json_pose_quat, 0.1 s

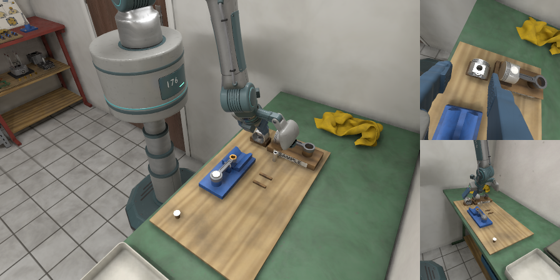R 537 -2 105, 7 60 -80, 100 -6 4, 68. Camera 802 -681 675, -44 62 -65, 83 55 -4
{"arm": {"position": [0.537, -0.002, 0.105], "rotation": [0.203, -0.686, -0.654, -0.247], "gripper": 0.068}}

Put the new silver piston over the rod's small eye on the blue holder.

{"arm": {"position": [0.541, 0.040, 0.097], "rotation": [0.204, -0.682, -0.655, -0.254]}}
